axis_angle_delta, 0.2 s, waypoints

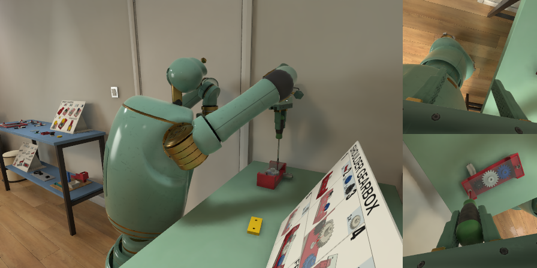R 585 -39 217, 1 -1 -100, -91 -42 -1, 29. L 305 61 154, 0 0 -100, 63 -78 0, 75. Base. Camera -3 -829 399, 28 93 -22, 96 -30 -2

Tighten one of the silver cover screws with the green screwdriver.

right position: 0.0 0.0 -0.5; rotation: 0.00 0.02 -1.00 28.5; gripper: 2.0
left position: 0.1 0.0 0.0; rotation: 0.23 0.97 0.05 0.1
base: 0.0 0.0 0.0
